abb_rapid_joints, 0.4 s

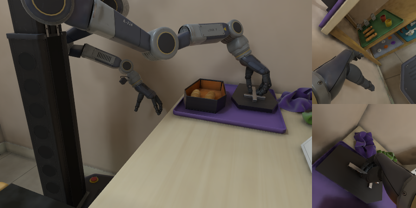R joints -36 72 -14 20 -17 -70 57, 648 143 843, 0 0 -100, 98 -19 0, 9, tips 15 38 125, 22 61 125, 4 62 126, -12 73 122, -27 75 109. L joints 0 -55 19 119 40 -34 -39, 209 260 662, 0 0 -100, -100 9 0, 96, tips 15 12 123, 21 -106 124, 4 -106 125, -13 -107 122, -28 -104 102. Torso joints 509. Base. Camera 423 -705 1102, -16 91 -38, 98 18 2
T_ROB_R: MoveAbsJ [-36.0,72.5,-14.2,20.3,-16.7,-70.2,56.7], vmax, fine, tool0;
T_ROB_R: g_MoveTo 8.9;
T_ROB_R: Set_thumb [14.7,37.8,125.3];
T_ROB_R: Set_index [22.1,61.4,125.1];
T_ROB_R: Set_middle [3.9,62.1,126.3];
T_ROB_R: Set_ring [-12.3,72.7,121.6];
T_ROB_R: Set_little [-27.1,74.8,109.1];
T_ROB_L: MoveAbsJ [0.1,-54.5,18.6,119.1,40.4,-34.5,-38.7], vmax, fine, tool0;
T_ROB_L: g_MoveTo 96.0;
T_ROB_L: Set_thumb [15.0,12.0,123.1];
T_ROB_L: Set_index [21.1,-105.7,124.2];
T_ROB_L: Set_middle [4.0,-106.2,125.3];
T_ROB_L: Set_ring [-12.6,-106.9,121.5];
T_ROB_L: Set_little [-28.2,-104.4,102.2];
Set_torso [508.8];
Set_base [0.0,0.0,0.0];

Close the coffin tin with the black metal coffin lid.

T_ROB_R: MoveAbsJ [-35.7,72.9,-14.0,23.3,-16.5,-73.3,55.2], vmax, fine, tool0;
T_ROB_R: g_MoveTo 0.0;
T_ROB_R: Set_thumb [13.2,56.2,118.3];
T_ROB_R: Set_index [21.2,51.6,121.9];
T_ROB_R: Set_middle [4.4,52.8,122.6];
T_ROB_R: Set_ring [-12.3,72.0,121.8];
T_ROB_R: Set_little [-27.1,74.9,109.1];
Set_base [0.2,-0.1,0.0];
